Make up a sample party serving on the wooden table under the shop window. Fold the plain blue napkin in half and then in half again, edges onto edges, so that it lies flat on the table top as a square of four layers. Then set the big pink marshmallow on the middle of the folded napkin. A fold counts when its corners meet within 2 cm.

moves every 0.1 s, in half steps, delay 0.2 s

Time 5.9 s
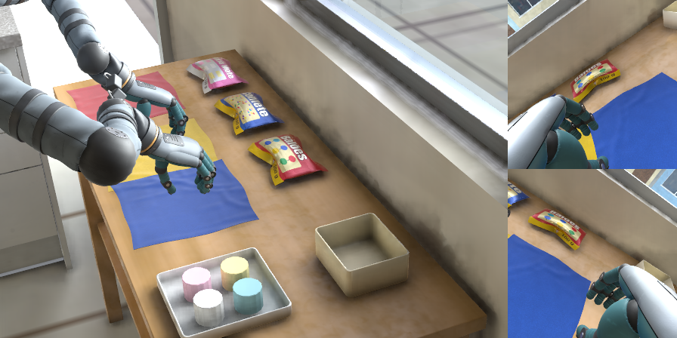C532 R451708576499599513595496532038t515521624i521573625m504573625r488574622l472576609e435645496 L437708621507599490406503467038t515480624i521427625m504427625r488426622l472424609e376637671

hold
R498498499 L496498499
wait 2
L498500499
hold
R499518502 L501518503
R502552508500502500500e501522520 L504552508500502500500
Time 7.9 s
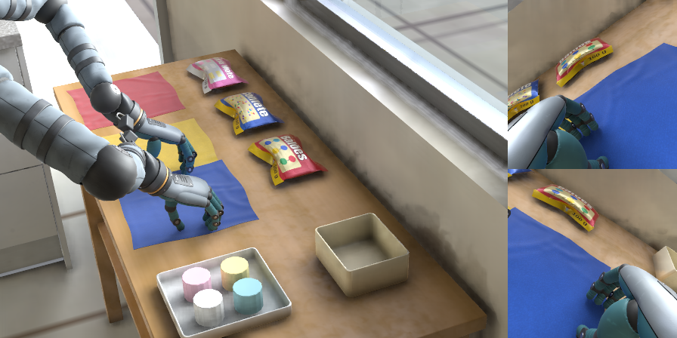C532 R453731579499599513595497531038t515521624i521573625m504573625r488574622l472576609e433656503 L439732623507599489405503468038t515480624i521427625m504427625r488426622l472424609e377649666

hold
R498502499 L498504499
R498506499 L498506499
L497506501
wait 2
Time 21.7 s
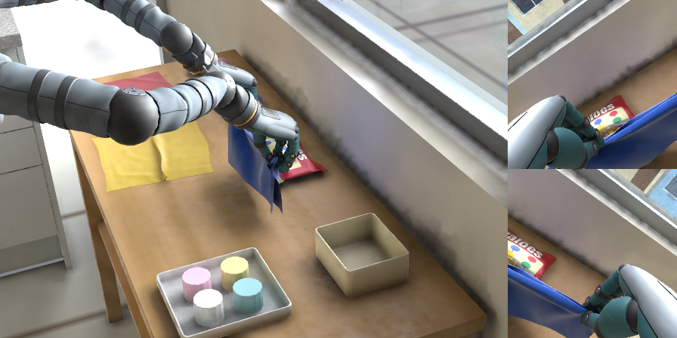C532 R494701583500599511594496535000t516539625i522550626m505548625r487547622l472549609e442636509 L478701624507599490407503464000t512455623i522454624m503451625r488453622l472451610e397632655

R494500501
hold
L496498499
hold
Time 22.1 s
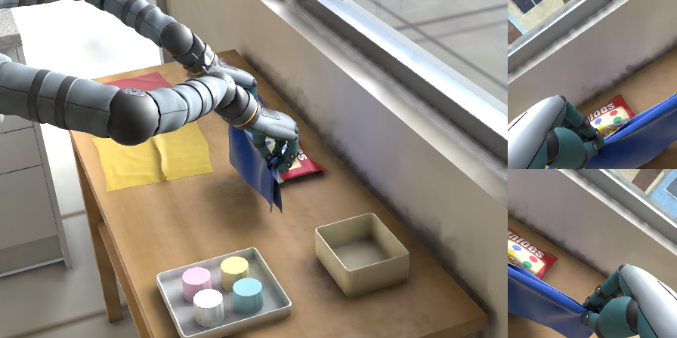C532 R494702583500599511593497535000t516539625i522550626m505548625r487547622l472549609e442636509 L478702625507599490407503464000t512455623i522454624m503451625r488453622l472451610e397632655

hold
hold
hold
hold
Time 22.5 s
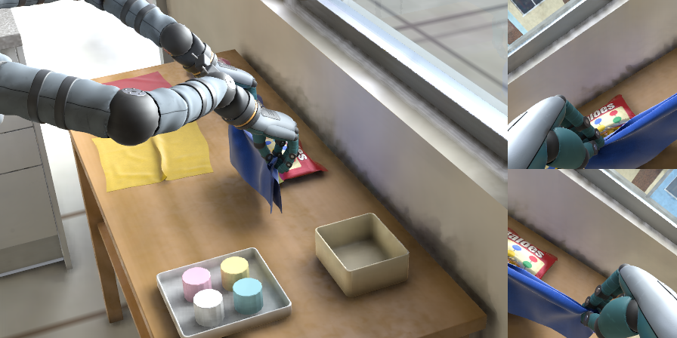C532 R494702583500599511593497535000t516539625i522550626m505548625r487547622l472549609e442636509 L478702624507599490407503464000t512455623i522454624m503451625r488453622l472451610e397632655

hold
hold
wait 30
R483510493503500492500 L483510496503500492500
R469522489505500486500 L468522490506500485500
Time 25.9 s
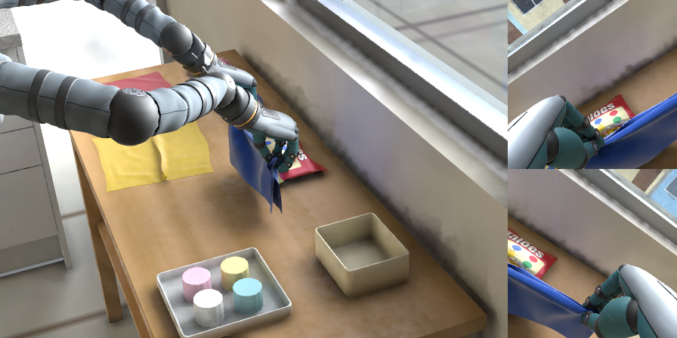C532 R494702583500599511593497535000t516539625i522550626m505548625r487547622l472549609e442636509 L478702624507599490407503464000t512455623i522454624m503451625r488453622l472451610e397632655

R458528483508500481500 L455528484508500481500e481526514
R452526482509500480500 L450528481507500478500
R444526479509500480500 L447526478506500480500
R441524479508500481500 L444524479508500481500
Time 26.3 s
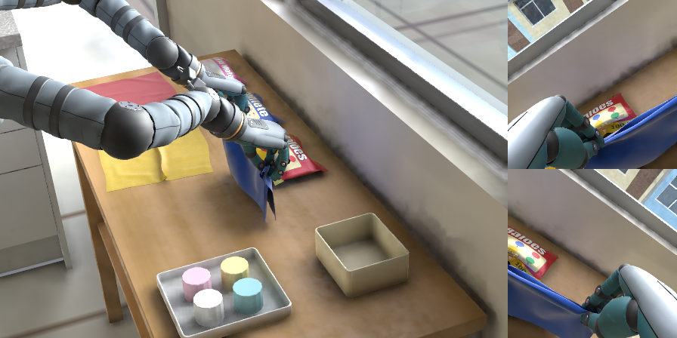C532 R488706580511598515592485535000t516538625i522550626m505548625r487547622l472549609e438642502 L472706622519598494408516465000t512455623i522454624m503451625r488453622l472451610e392638659

R441524479507500483500 L443522478507500483500
R441524479506500485500e475528476 L441524477506500485500e482534502
R440528478506500485500e475526480 L440528478506500485500e485534497
R443532478505500486500 L443532478505500486500
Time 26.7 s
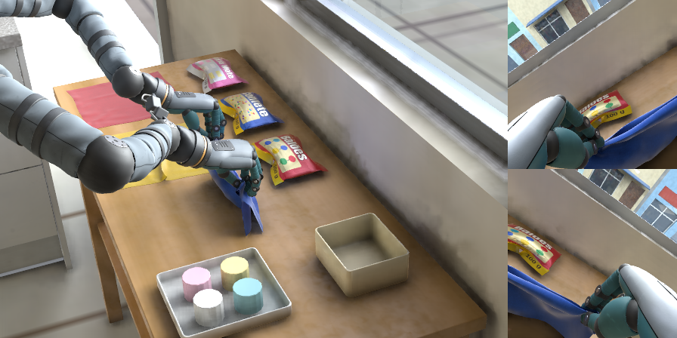C532 R476712576524595521589470533000t516538625i522550626m505547625r487547622l472549609e432650494 L460712617532595499411530465000t512454622i522455624m503451625r488453622l472451610e387647660

R443538481503500488500 L444538479503500488500
R446544480503500488500 L446544480505500489500
R449544482504500491500 L450546481504500491500
R454542483503500492500 L454544483503500492500e489536480
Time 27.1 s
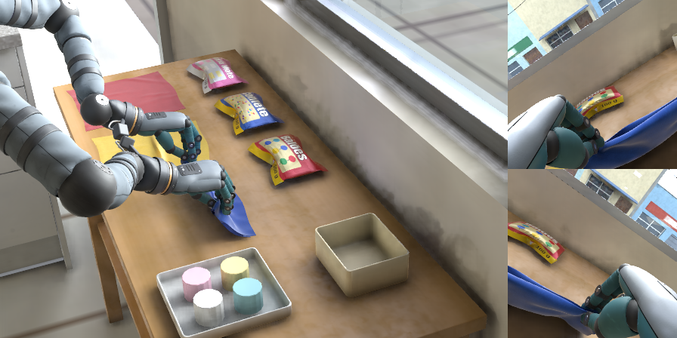C532 R464719571534591524586460532000t516539625i522550626m505547625r487547622l472549609e425657491 L448719613542591503415540467000t512454622i522455624m503451625r488453622l472451610e382656658

R460536485503498492500 L460536485502500494500
R465530488502500494500 L464528485503500495500
R468522490 L467522487t504492497i499504498m502503498r500496500l500498500
R472512491e496506499 L472514491i499503498l500496500
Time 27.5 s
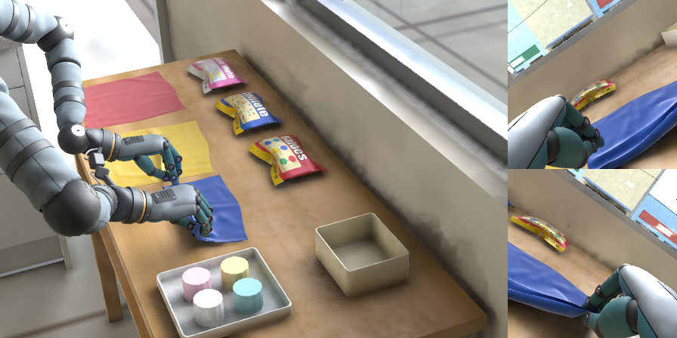C532 R455728568539588526583454531000t516539625i522550626m505547625r487547622l472549609e420663490 L439728609547588505417546468000t512452622i521455624m503451625r488453622l472451610e379664654

R480506491e498500499 L480508494t504490497
R487502494 L486502495t506478488i497515493m501510495r500503500l500499500
R492502497t502524489i498488494m499497497r500503500l500502500 L491500499t505485493i498510496m501506497r500501500l500499500
R496500499t500509496i499499498m499505499r500508500l500507500 Lt503501499i500498499m500498498r500495500l500495500
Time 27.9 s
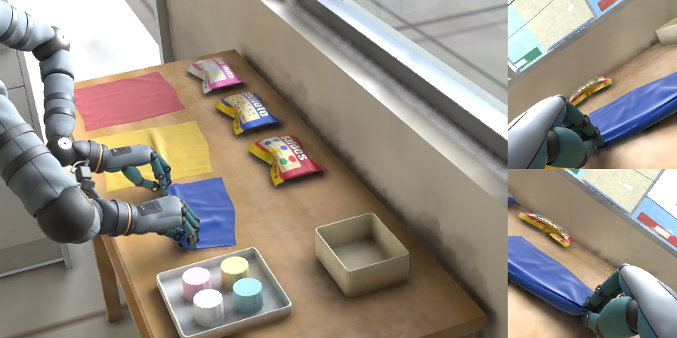C532 R450730566540588526583453531000t516539625i522550626m505547625r487547622l472549609e418664490 L434730608548588506418547468000t513452622i522452624m504449626r488449622l472448609e378666653

Rt499498500i499507500m499510501r500510500l500508500 Lt503512502i500492500m500492500r500493499l500493500
Rt499495500i499507499m500510501r500508500l500507500 Lt502513503i499489501m500492500r500492500
Rt500493501i499506499m500508501r500505500l500506500 Lm500495500r500494500l500495500
Rt500496500i500504500m500503500r500503500
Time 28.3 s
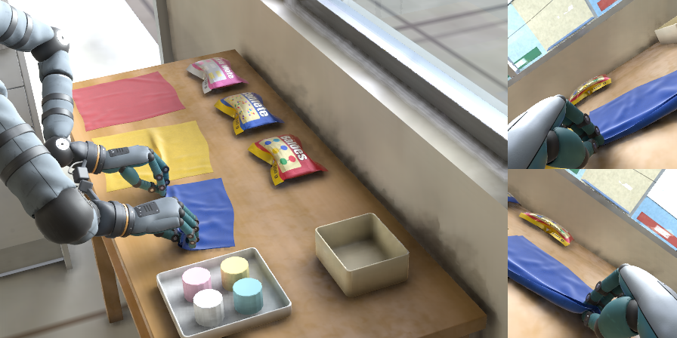C532 R449730566540588526583454531000t515540624i521554625m504554625r487555621l472556609e418664490 L433731607547588505418547468000t512455621i522449624m503445625r488446621l472443609e378666653

Rt500499500i500501500
Rt500497500i500503501m500503500r500504500l500505500 Lt501503500i500497500m500498500r500498500l500497500
R497498501r500504500 L498498499t501505500i500496500m500496500r500496500l500496500
R497496501t500497500i500503500 L498496499t501504500i500498500m500498500r500498500l500498500
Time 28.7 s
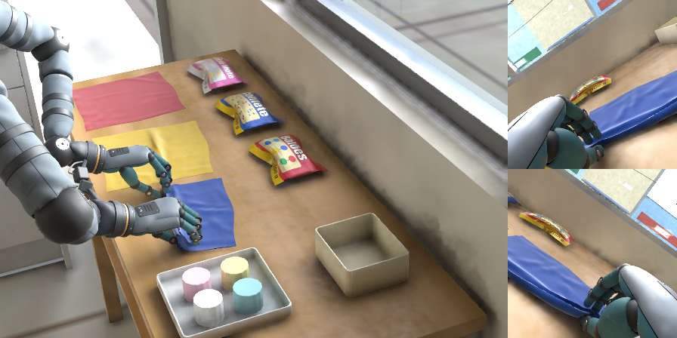C532 R449730566540588526583454531009t515535624i521559625m504559625r487559621l472561609e418664490 L434731607548588506418547468008t515464624i521442625m504442625r488441621l472439609e378666653

R497496501t500493500i500505500m500505500r500506500l500505500 L496496499t500509500i500494500m500494500r500494500l500494500
R497494501t500497500i500503500m500502500r500503500l500502500 L496494499t500504500i500497500m500498500r500498500l500498500
R494490498t500493500i500507500m500506500r500506500l500506500 L494492498499500502500t500507500i500492500m500493500r500493500l500493500
R491484496499500504500t500498500i500503500m500503500r500502500l500503500 L491486499497500505500t500502500i500497500m500497500r500497500l500498500
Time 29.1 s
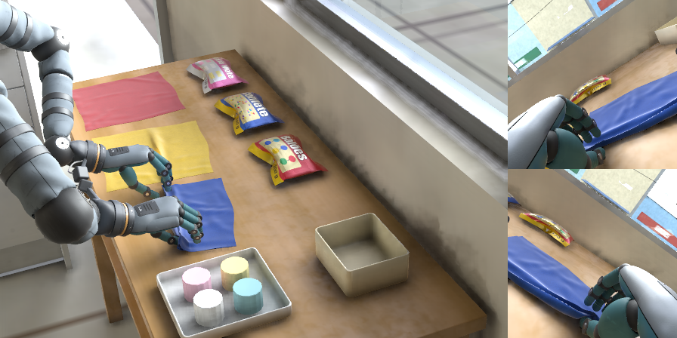C532 R449730566540588526583454531019t515530624i521564625m504564625r487565621l472567609e418663489 L433730607548588506418547468019t515471624i521437625m504437625r488436621l472434609e378666653

R489476495495500514500t500493500i500507500m500507500r500507500l500507500 L489476498495500511500t500506500i500493500m500492500r500492500l500493500
R489466498492500519500t500498500i500502500m500502500r500502500l500502500 L488466497492500519500t500501500i500498500m500498500r500498500l500498500e509468523
R491454499491500523500t500494500i500506500m500506500r500506500l500506500 L491454499490500525500t500506500i500494500m500494500r500494500l500493500e512458528
R494444498489500527500 L494444498489500527500e511452530
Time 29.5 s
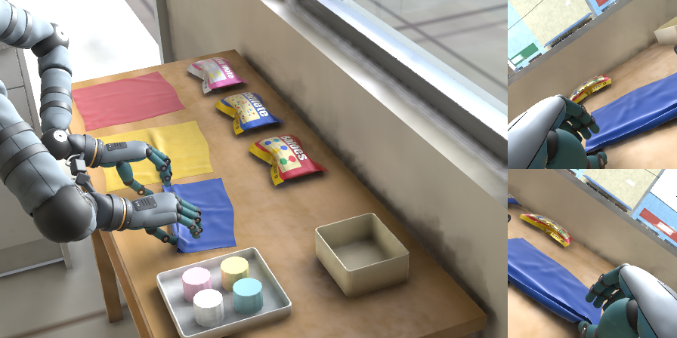C532 R447726565534591524586460532030t515524624i521570625m504570625r487570622l472572609e419659486 L431726607542591503415540467030t515476624i521431625m504430625r488430622l472428610e378662657

R499438502488498528500 L500438500489500527500e512448528
R502442504489498527500 L503442502490502525500e513446523
R501464503494500515500 L502464501494502515500e507468514
L498486499498500506500
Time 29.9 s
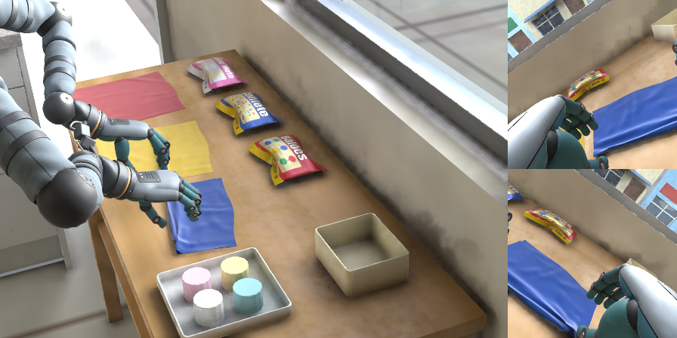C532 R446714565515598517592480535039t514520624i521574625m504574625r487575622l472577609e424650484 L430714606523597495409520464039t515480624i521426625m504426625r487426622l472423610e381651663

L497498501
R498500499500500500500
hold
hold
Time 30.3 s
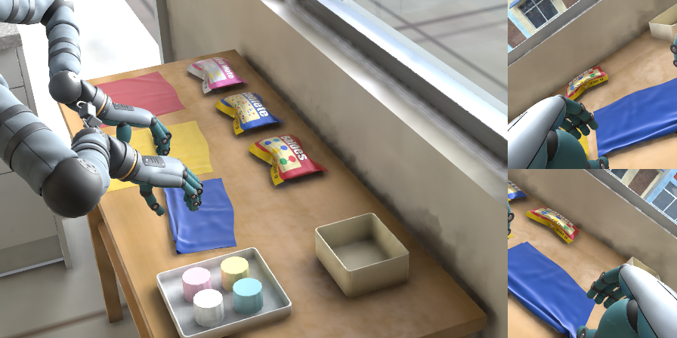C532 R446711565510598515593485535039t514520624i521575625m504574625r487575622l472577609e425649484 L430711606518598494408514464040t515480624i521426625m504426625r487425622l472423610e381650663

R507502507500488500500 L501502498503514499500
R515504513497476501500 L505504496506528499500
R520504514494472501500 L507506497507534500500
R518506512496472502500 L505506496506534502500
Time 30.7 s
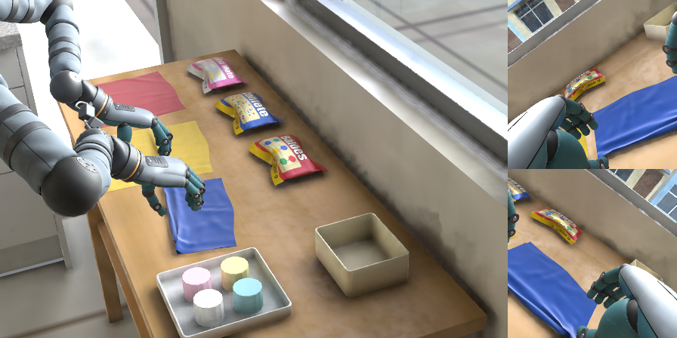C532 R448712566508599515589486543040t514520624i521575625m504574625r487575622l472577609e425647483 L431711606517598494405515475040t515480624i521426625m504426625r487425622l472423610e380648664

R517506514497472501500 L505504496507534500500e500474510
R517506514497472501500 L505504496507534500500
R519504515497472501500 L505504496507532500500
R520504514497472501500i500499500m500499500e520478516 L507506497506532502500
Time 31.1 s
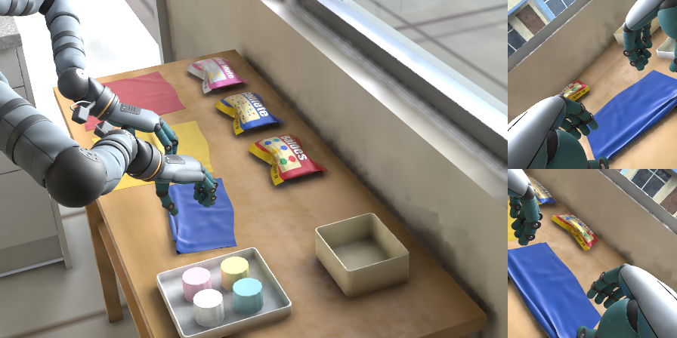C532 R452713569504599513578489562040t514520624i521575625m504574625r487575622l472577609e427644484 L433713605515599495401515501040t515480624i521426625m504426625r487425622l472423610e380643667

R518506512497472501500 L507506497506534502500
R519504515497472501500 L507504497507534500500l500501500
R519504515497472501500 L505504496507532500500
R517504514497472501500 L505504496507532500500
